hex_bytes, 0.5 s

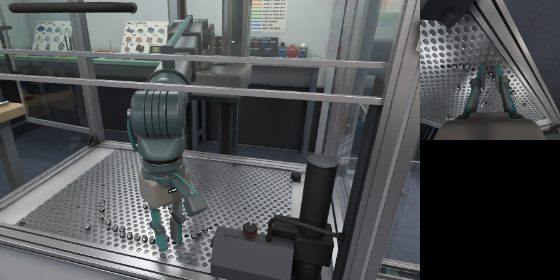R -74 364 415, 0 100 0, -79 0 -62, 17. Camera 382, 0 39 92, 100 0 0

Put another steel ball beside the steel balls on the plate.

80280278C800800800E7F
